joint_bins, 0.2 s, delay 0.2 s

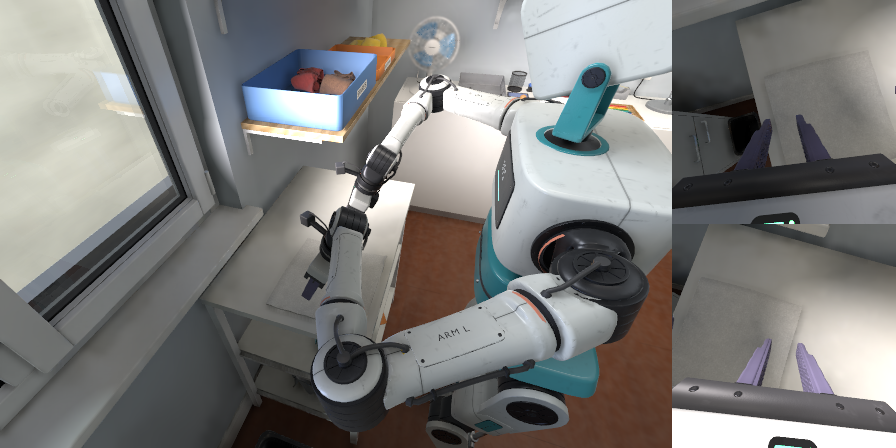R joints 90 35 -104 112 -120 70 78, 500 -108 889, 40 5 -91, 12 -99 0, 44. L joints 78 38 -90 112 -122 79 70, 495 120 887, 37 -4 -93, -12 -99 0, 43. Torso joints 377. Base. Camera 254 578 1545, 27 -70 -66, -94 -34 -2

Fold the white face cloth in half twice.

127 119 128 106 133 124 123 93 130 119 127 104 131 121 120 86 127 128 128 128
